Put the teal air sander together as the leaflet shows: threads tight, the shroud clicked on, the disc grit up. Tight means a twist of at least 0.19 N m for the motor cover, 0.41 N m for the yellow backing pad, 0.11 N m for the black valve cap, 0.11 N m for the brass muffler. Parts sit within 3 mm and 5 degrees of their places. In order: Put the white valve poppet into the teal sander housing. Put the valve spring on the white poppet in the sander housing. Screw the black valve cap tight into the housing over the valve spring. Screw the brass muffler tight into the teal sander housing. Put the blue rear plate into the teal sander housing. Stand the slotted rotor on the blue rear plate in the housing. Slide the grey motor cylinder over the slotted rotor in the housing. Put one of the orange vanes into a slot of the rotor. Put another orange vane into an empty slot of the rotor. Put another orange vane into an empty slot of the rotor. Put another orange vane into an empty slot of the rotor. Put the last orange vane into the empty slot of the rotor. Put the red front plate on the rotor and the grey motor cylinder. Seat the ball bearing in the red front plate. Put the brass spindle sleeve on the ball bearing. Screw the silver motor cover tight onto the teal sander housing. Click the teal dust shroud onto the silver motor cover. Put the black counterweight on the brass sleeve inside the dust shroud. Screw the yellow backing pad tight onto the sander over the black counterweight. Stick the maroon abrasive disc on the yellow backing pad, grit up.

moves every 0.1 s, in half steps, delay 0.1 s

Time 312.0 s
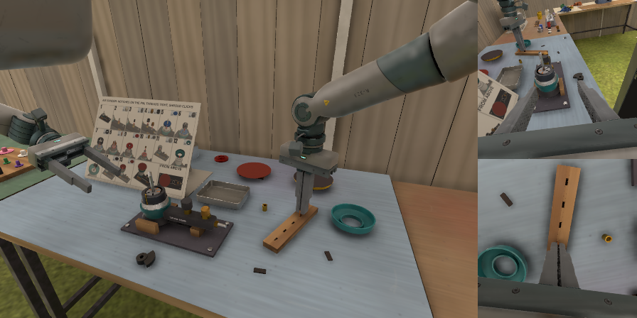C525 R540600385499600499426500567002e583488327 L415575387584541464461499408078e290500397

hold
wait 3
R501478498
R498458499500502500500
R486440497500510500500
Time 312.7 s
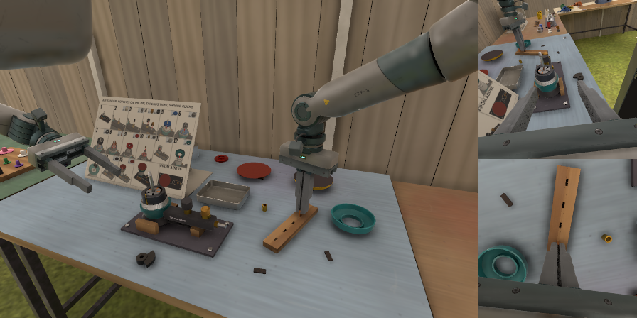C525 R540600385499600499426500567002e583488327 L415575387584541464461499408078e290500397

R467436496500520500500e507478505
R448444490500534500500
R433454489500542500500
R425462488500550500500
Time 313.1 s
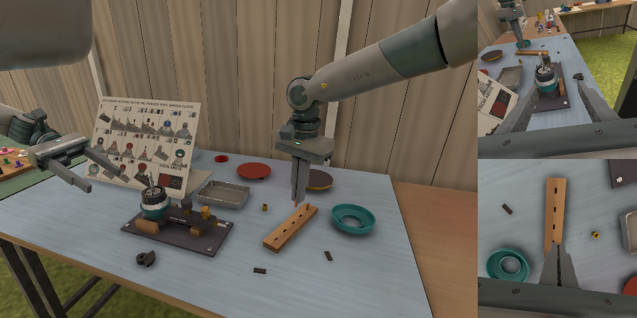C525 R535591384499600500434500575002e585484327 L416575387584541464461499408078e290500397

R421468488500552500500
R421470488500552500500
R420470485500552500500
R420470485500552500500
